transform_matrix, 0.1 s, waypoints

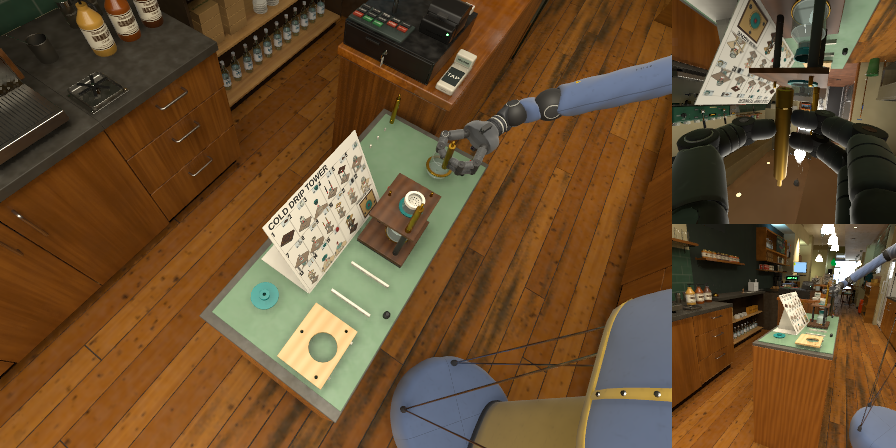R 628 -400 1115, 35 90 -24, -93 36 -3, 14, tips 0 -20 159, 15 17 160, -15 17 160. Base. Camera 583 354 1910, 21 -43 -88, -83 -56 8
matrix: -0.054 -0.933 0.355 0.628 -0.233 0.357 0.904 -0.400 -0.971 -0.033 -0.237 1.115; gripper: 0.014; thumb: 0.000 -0.020 0.159; index: 0.015 0.017 0.160; middle: -0.015 0.017 0.160
base: 0.000 0.000 0.000

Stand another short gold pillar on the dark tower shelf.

matrix: -0.025 -0.905 0.424 0.601 -0.089 0.424 0.901 -0.374 -0.996 -0.015 -0.091 1.126; gripper: 0.001; thumb: 0.000 -0.017 0.157; index: 0.015 0.014 0.159; middle: -0.015 0.013 0.158
